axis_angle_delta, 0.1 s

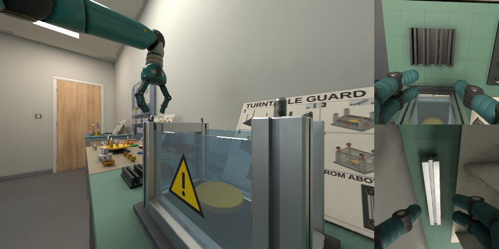R 542 -464 104, 25 27 -93, -72 70 1, 38, tips 0 -28 145, 12 27 147, -12 27 147. L 615 165 237, -1 0 -100, 70 -72 -1, 43, tips 0 31 145, 12 -30 146, -12 -30 146. Base. Head 6 0. Camera 192 9 182, 100 10 0, 10 -100 0

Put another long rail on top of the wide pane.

right position: 0.0 0.0 -1.9; rotation: -0.27 -0.74 -0.62 0.1; gripper: 3.8; thumb: 0.0 -0.1 0.0; index: 0.0 0.0 0.0; middle: 0.0 0.0 0.0
left position: 0.0 0.0 0.0; rotation: 0.57 0.82 -0.05 0.1; gripper: 4.4; thumb: 0.0 0.1 0.0; index: 0.0 0.1 0.0; middle: 0.0 0.1 0.0
base: 0.0 0.0 0.0
